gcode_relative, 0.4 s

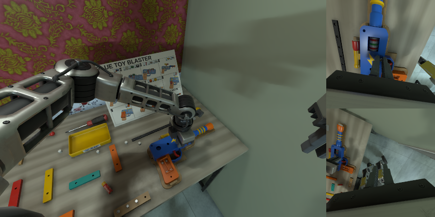R 321 -269 287, 0 0 -100, -26 -97 0, 15. L 415 13 54, 0 0 -100, -84 -55 0, 8. Base. Head 12 45. Camera 119 17 546, 69 15 -71, 21 -98 0

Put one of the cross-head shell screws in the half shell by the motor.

T2 G91 G1 X0.1 Y0.6 Z0.0 A0.0 B0.0 C-0.2 S14.2
